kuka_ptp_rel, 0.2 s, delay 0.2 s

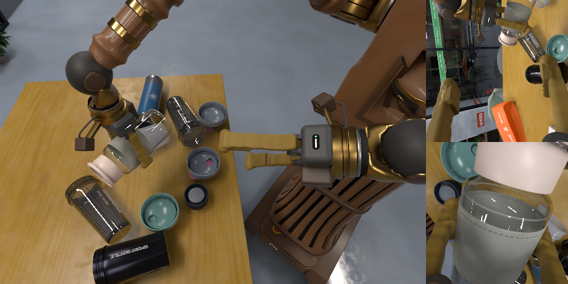R joints 118 34 10 57 -18 -61 -21, 565 -451 188, 3 15 -99, 8 -99 -14, 87. L joints 130 -5 47 97 -29 18 -82, 496 -202 359, 42 -83 -37, -47 15 -87, 100. Torso joints 405. Camera 675 -109 665, -44 -37 -82, -65 76 1

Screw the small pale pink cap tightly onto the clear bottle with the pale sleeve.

R: PTP_REL {A1 -0.68, A2 -0.89, A3 -1.84, A4 0.59, A5 1.54, A6 2.31, A7 7.26}
R: GRIP(77.3)
L: PTP_REL {A1 -0.02, A2 -0.03, A3 0.00, A4 -0.05, A5 0.00, A6 -0.03, A7 0.01}
L: GRIP(100.0)
